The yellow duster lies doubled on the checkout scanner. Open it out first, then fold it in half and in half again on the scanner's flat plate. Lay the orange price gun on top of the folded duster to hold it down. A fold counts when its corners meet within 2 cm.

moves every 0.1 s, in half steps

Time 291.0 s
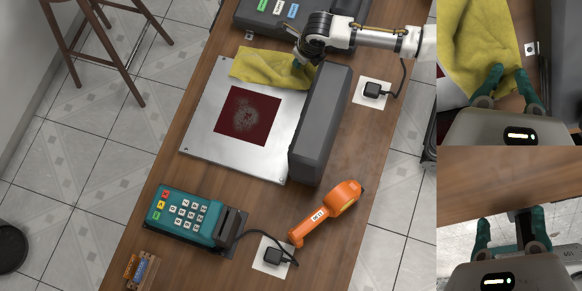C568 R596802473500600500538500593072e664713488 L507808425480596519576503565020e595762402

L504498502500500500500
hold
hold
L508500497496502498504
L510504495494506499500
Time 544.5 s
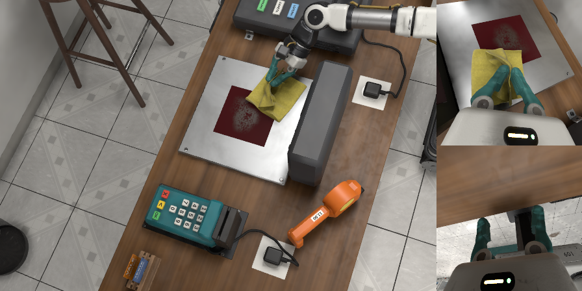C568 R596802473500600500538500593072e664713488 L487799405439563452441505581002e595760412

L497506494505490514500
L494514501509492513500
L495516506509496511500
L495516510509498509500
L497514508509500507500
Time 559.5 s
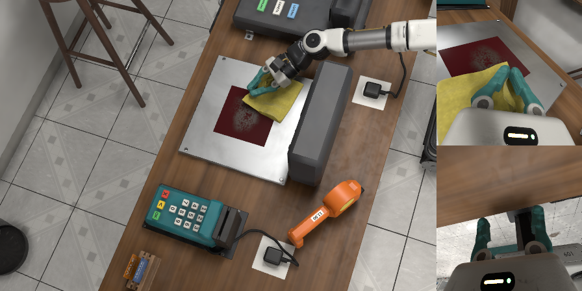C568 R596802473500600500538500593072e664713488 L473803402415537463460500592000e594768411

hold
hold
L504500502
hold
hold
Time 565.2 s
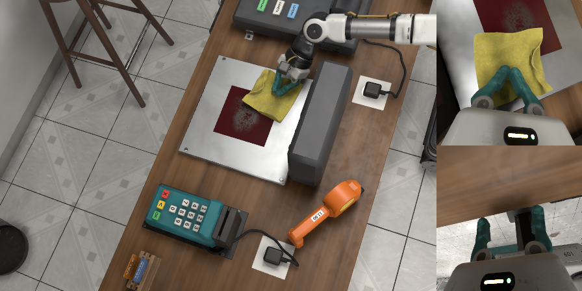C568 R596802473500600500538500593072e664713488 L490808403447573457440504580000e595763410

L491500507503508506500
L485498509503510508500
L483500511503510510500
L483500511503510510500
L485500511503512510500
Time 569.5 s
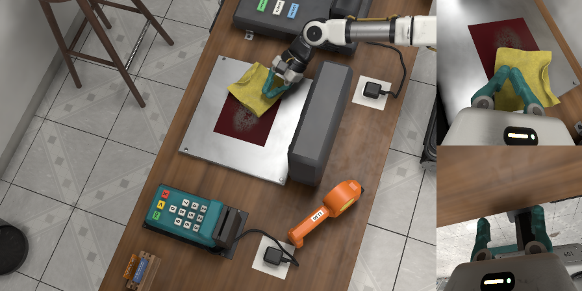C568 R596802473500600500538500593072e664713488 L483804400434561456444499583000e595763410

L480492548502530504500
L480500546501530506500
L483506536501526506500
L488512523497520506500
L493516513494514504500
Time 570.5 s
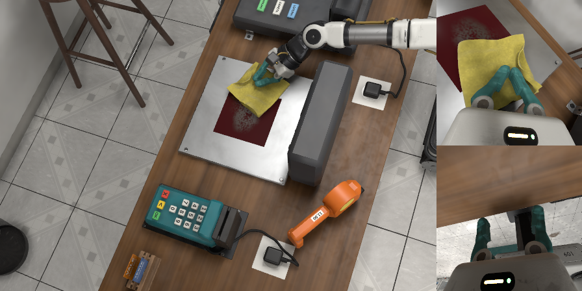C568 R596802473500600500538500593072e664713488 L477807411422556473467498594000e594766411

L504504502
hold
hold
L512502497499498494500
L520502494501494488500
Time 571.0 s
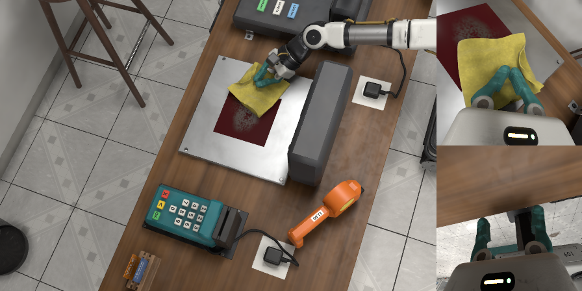C568 R596802473500600500538500593072e664713488 L478808410423558473466499594000e594767411

L525502492503490484500
L527502492503490484500
L527502490503490484500
L527502490503490484500
L527500490505490484500
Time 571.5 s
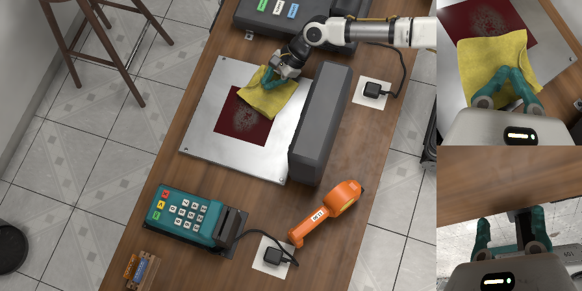C568 R596802473500600500538500593072e664713488 L483808408434568468458502591000e594765410

L525500492505492486500
L518500496
hold
L506500501
hold
hold
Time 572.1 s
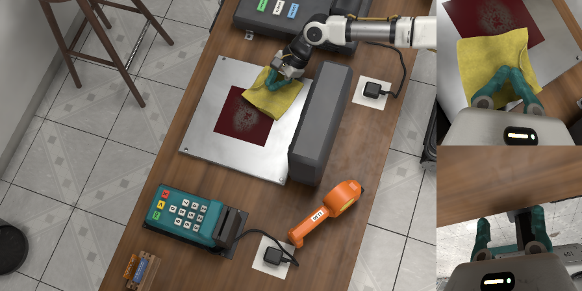C568 R596802473500600500538500593072e664713488 L485808407438572468456502590000e595763409

L504500498496506498500
L501500494492512495500
L501498492490514495500
L501498492490516495500
L501498492490516495500
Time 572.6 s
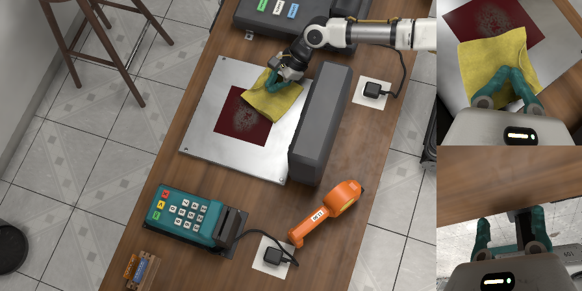C568 R596802473500600500538500593072e664713488 L485808405438572469466510593000e595763408

L501500494490514495500
L504500496
hold
hold
hold
L502488502500498500500
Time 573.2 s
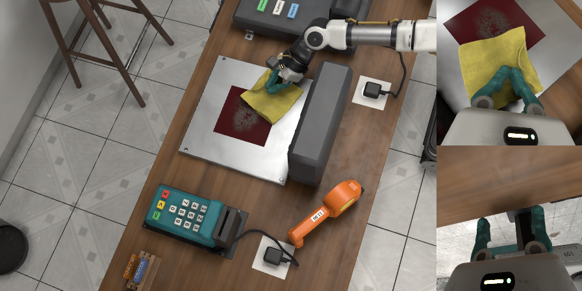C568 R596802473500600500538500593072e664713488 L485808405437572470470514594000e595763407

L502476502500496502500
L501466508501496506500
L497462512501496510500
L495464514501496512500
L495470512499496512500
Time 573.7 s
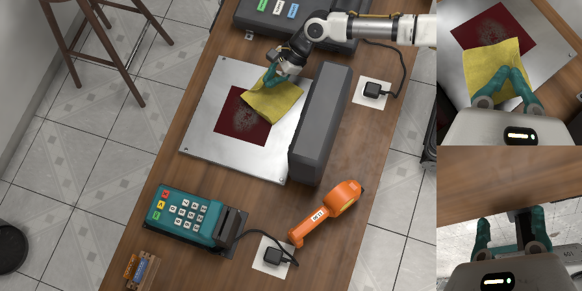C568 R596802473500600500538500593072e664713488 L484801407435569468466512593000e595761409

L499480508
hold
hold
hold
L493500517505506508531
L481504534507512513500
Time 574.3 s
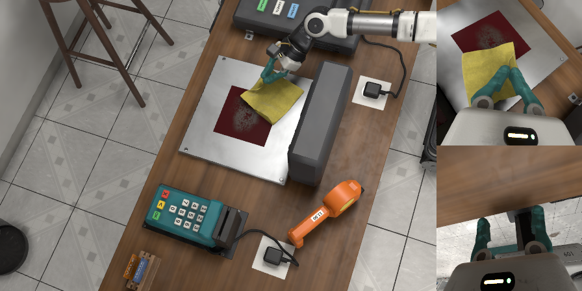C568 R596802473500600500538500593072e664713488 L482799409431566468466510594000e595760409

L476506544509516517500
L476506544509516517500
L486512527507510513500
L497518510
L502522500500502502500
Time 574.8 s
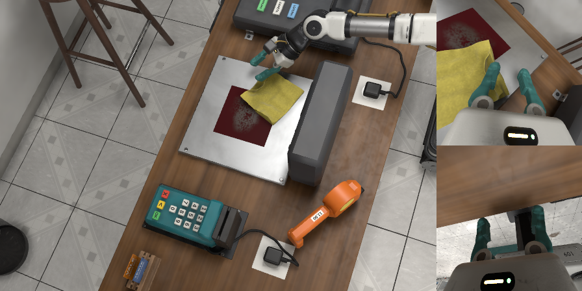C568 R596802473500600500538500593072e664713488 L477803416422559479475500597031e595764411

L504522500
L504518502500500500500
L504510500
L506506499
L506506499
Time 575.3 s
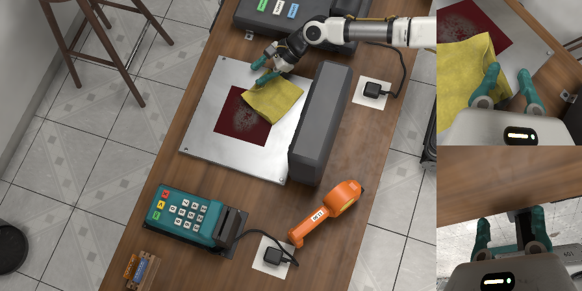C568 R596802473500600500538500593072e664713488 L477807416422559480475500597031e594766411

L506502497500496500500
L505502494500494500500
L505502492500494500500
L507502491500494500500
L507500491500492500500
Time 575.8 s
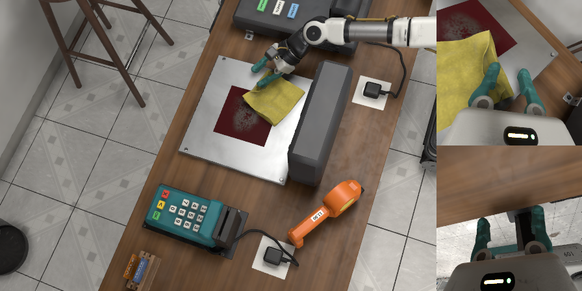C568 R596802473500600500538500593072e664713488 L478808415423559476471501596031e594766411

L507500489500492500500
L507502489500492500500
L507500489500492500500
L507500491500492500500
L507500491500492500500
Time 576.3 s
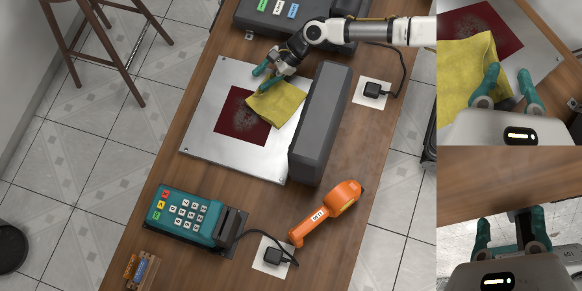C568 R596802473500600500538500593072e664713488 L478808412424559471465501593031e594766412

hold
hold
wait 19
L504494500
L504486500500500502500
L504474500
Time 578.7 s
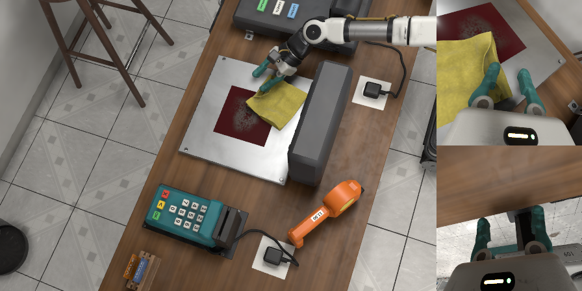C568 R596802473500600500538500593072e664713488 L479807411425558469462501593031e594765411

L504466502500498502500
L504468502500498502500
L502476502
L502486500498500502500
L504494502
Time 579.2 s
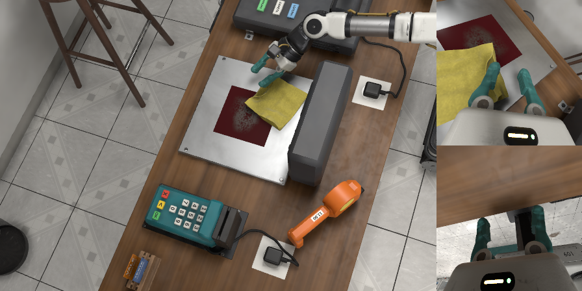C568 R596802473500600500538500593072e664713488 L478801411424557468462500592031e595763412

hold
hold
hold
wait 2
L509496493500494498517
L513494487500490498500
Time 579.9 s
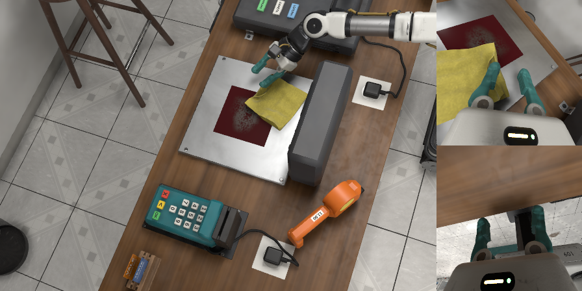C568 R596802473500600500538500593072e664713488 L479801410425558466459501591031e595763411

L515492485500488498500
L517494485500488498500
L517496485500488496500
L515500487498488496500
L509508493
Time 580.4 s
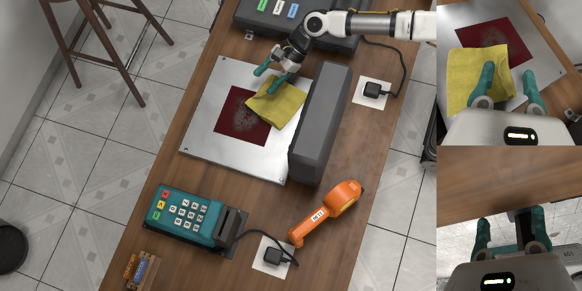C568 R596802473500600500538500593072e664713488 L482801406431559459451503587048e595762412

L506518497
L504522500
L504520500
L504514502
L504508500
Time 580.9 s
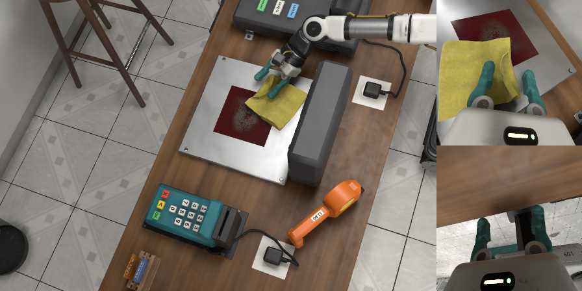C568 R596802473500600500538500593072e664713488 L482806406431559458450503587048e594764412

L504504500
L504502500
L504504502
L504504502
hold
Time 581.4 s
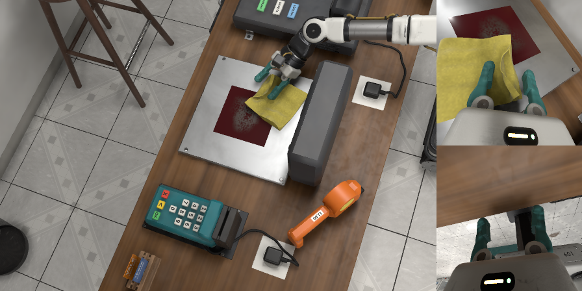C568 R596802473500600500538500593072e664713488 L482808406431559458450503587048e594766412

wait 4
L504498502
L504500502
hold
hold
hold
L504500500502500500493
hold
hold
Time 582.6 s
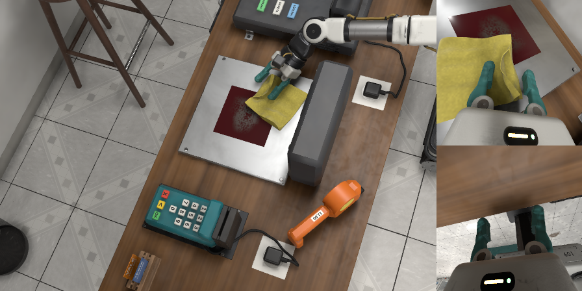C568 R596802473500600500538500593072e664713488 L482808406431559459450503587044e594766412

hold
L504500502
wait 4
L504500502500500500490
L504500502500500500490
L502500502500500500490
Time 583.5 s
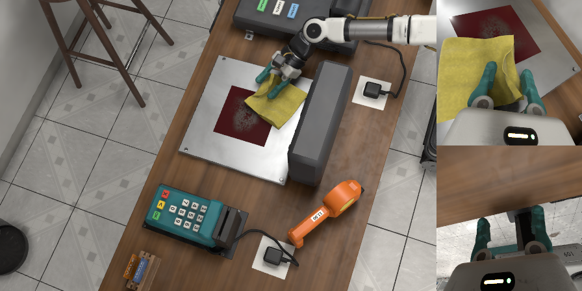C568 R596802473500600500538500593072e664713488 L482808406431559458450503587041e594765412

hold
hold
hold
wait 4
L504500500502500502490
L504500500502500502490
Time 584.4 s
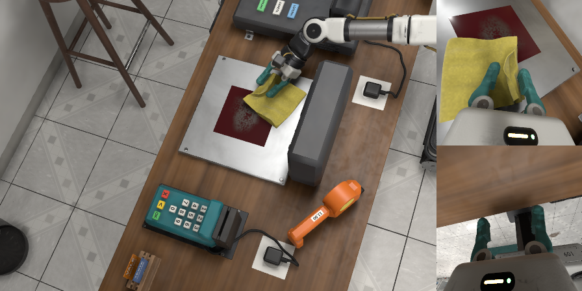C568 R596802473500600500538500593072e664713488 L482808406431559459450502587031e594766412

L504500502500500500490
hold
hold
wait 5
L502498500504498502500
L502498500506494505500
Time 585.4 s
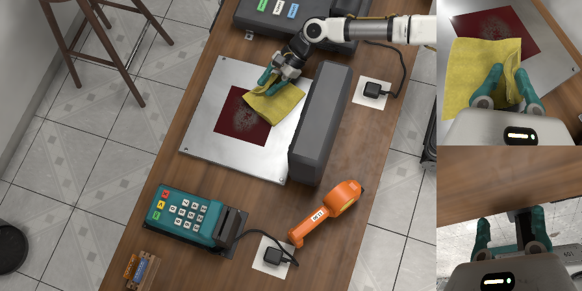C568 R596802473500600500538500593072e664713488 L482808406431559458450502587021e594766412

L502498500511492509500
L502498502513490509500
L502498500513490509500
L502498502511492507500
hold
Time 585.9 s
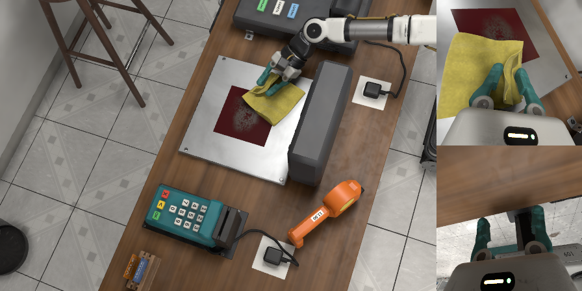C568 R596802473500600500538500593072e664713488 L482807406430558458444491582021e594765412

hold
hold
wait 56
L504500502498502498500
L504500502494506497500
L504502502489510493500
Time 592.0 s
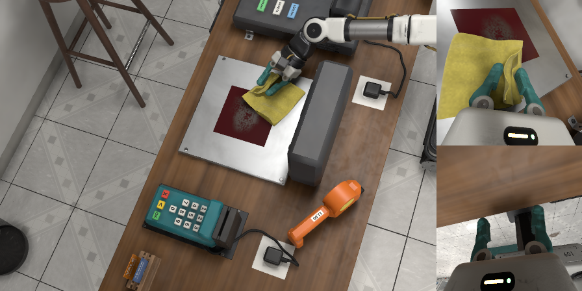C568 R596802473500600500538500593072e664713488 L482807406430558458445494583021e594765412

L504502502487512489500
L506502501485514487500
L506502499485514489500
L504500500487510491500
L504500500491508493500
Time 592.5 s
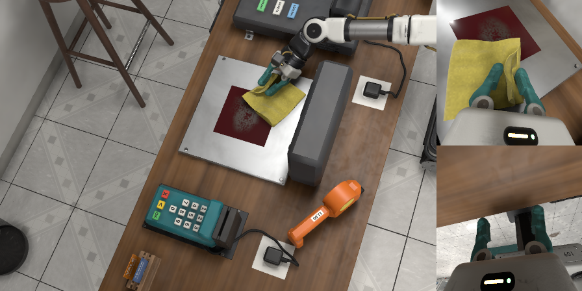C568 R596802473500600500538500593072e664713488 L482808406431559458454509588021e594765412

L504502502
hold
hold
L504502502502498500500
L504502502504496502500
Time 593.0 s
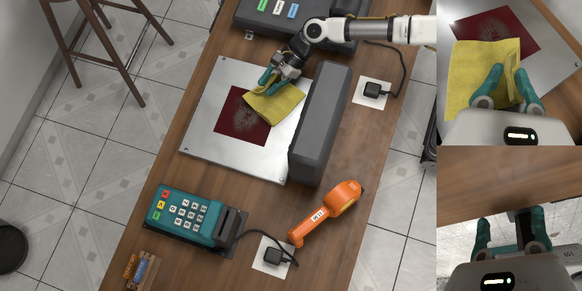C568 R596802473500600500538500593072e664713488 L482808406431559459455509589021e594765412

L504502502506494503500
L504502502506494503500
hold
hold
L504502500500500500508
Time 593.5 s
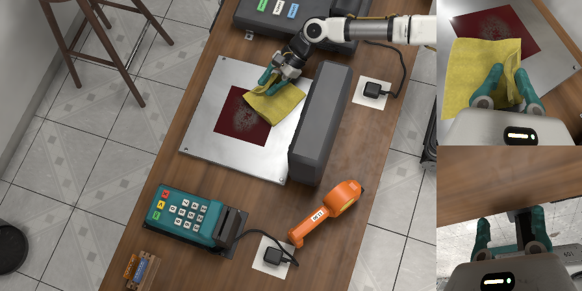C568 R596802473500600500538500593072e664713488 L482808406431559459452505587021e594765412

L506502499
L506502499502498498500
L506502499
L506502497500498500500
L506502497500498500500
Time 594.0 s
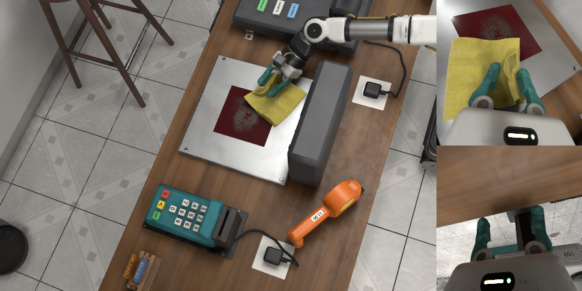C568 R596802473500600500538500593072e664713488 L483808406431560458451504587029e594765411

hold
L504502500500498500500
L504502500500498500500
hold
hold
L506502497500500498508
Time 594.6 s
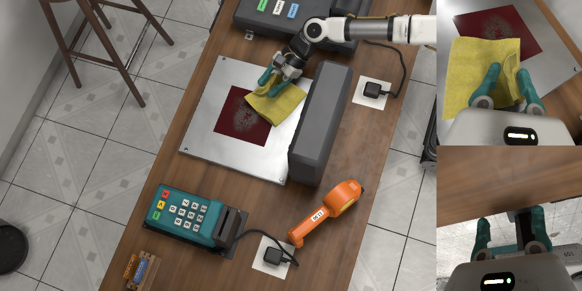C568 R596802473500600500538500593072e664713488 L483808406432560458449503586029e594765412

L506502497500498498500
L506502497
L506502499500498500500
L506502499500498500500
L506502499
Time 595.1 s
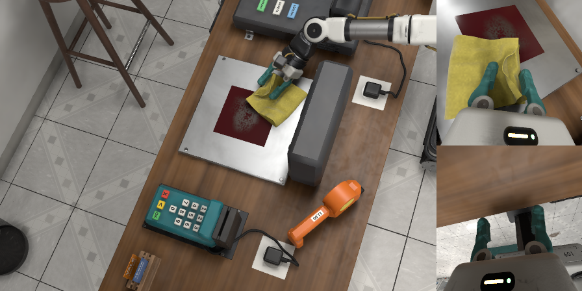C568 R596802473500600500538500593072e664713488 L483808405433560457448503585037e594764411

L506502497500498498500
hold
hold
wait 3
L504502500500498500504
hold
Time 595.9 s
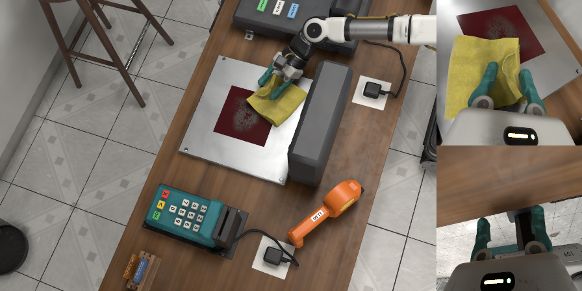C568 R596802473500600500538500593072e664713488 L483808405433560456447503585037e594765412

L506502499
L506502497500498498500
hold
hold
hold
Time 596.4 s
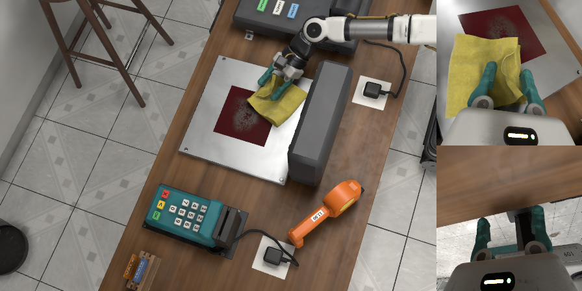C568 R596802473500600500538500593072e664713488 L484808404434561455446503584041e594765412

L506498499
L504492500
L504484500
L504476502
L506472501
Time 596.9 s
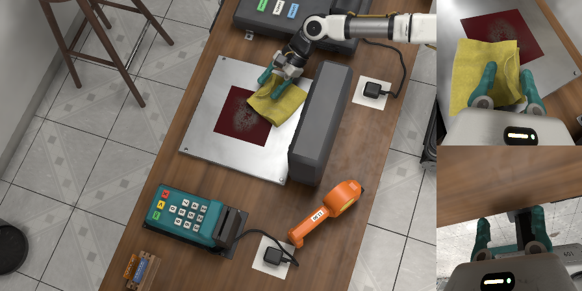C568 R596802473500600500538500593072e664713488 L484805404434561455446504584041e595763412

L504472502
L504474500
L504476502
L504480502
L504484502
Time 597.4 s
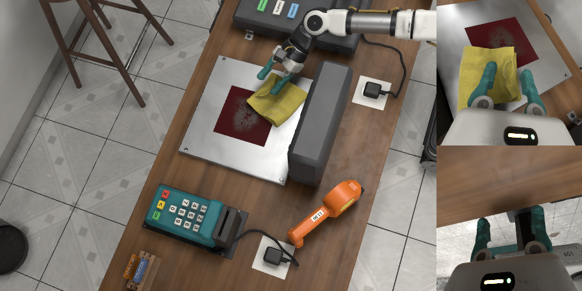C568 R596802473500600500538500593072e664713488 L484800404434561455446504584041e595761411

L504490500
L504494500
hold
hold
L512490497504490502460
L519484490510480501500
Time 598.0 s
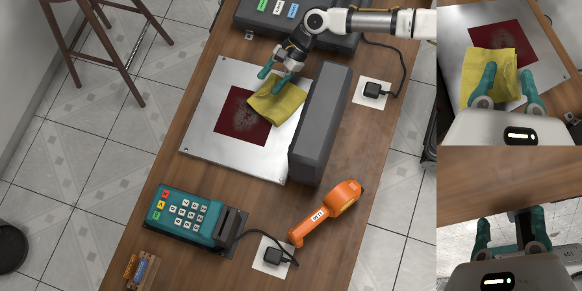C568 R596802473500600500538500593072e664713488 L485798404436561454442502582041e595761412

L525486486512472505500
L527494484513468509500
L525502484511466509500
L521508488509470507500
L516524495504482506500
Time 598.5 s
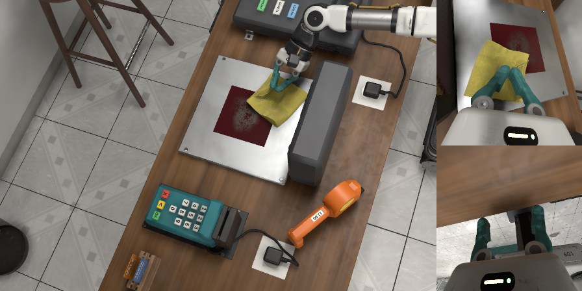C568 R596802473500600500538500593072e664713488 L489799400445563444424490564000e595760413

L510536497
L506538497
L504532500
L504522502
L504514502
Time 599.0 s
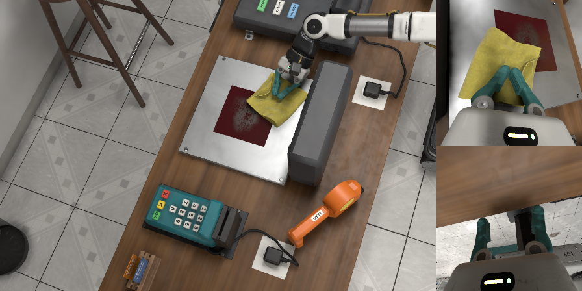C568 R596802473500600500538500593072e664713488 L490807400446562444423490563000e595763412

L502506502498504498500
L502502500496510496500
L500500500494514495500e504490496
L500500500492516495500
L498500500492518495500
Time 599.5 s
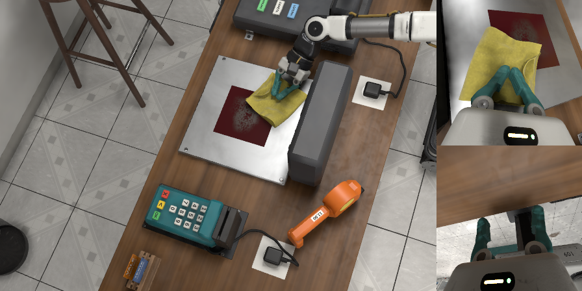C568 R596802473500600500538500593072e664713488 L489808400442561446429496571000e595762411

L498500500492518497500
L498500500492516497500
L498500500492516497500
L498500500492516495500
L498500500490516495500
